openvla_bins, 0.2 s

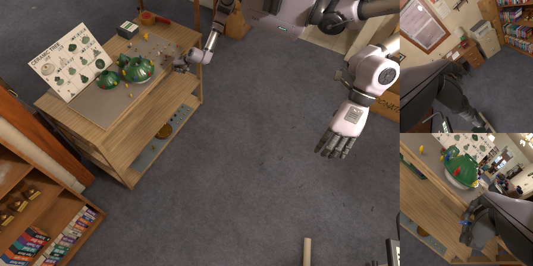R -131 -395 1687, -2 43 90, -89 -41 17, 2, tips 17 33 108, 22 56 110, 5 44 66, -12 42 59, -27 39 53. L 390 12 801, 2 51 86, 55 -73 41, 96, tips 15 12 123, 26 -105 124, 5 -106 125, -16 -106 122, -40 -102 103. Base. Camera 2172, -2 -51 -86

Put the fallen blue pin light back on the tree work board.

119 101 141 148 124 115 0 128 128 128 128 128 128 128 128 128 128 128 128 128 128 129 128 128 128 128 128 128 255 128 128 128 128 128 128 128 128 128 128 128 128 128 128 128 128 128 128
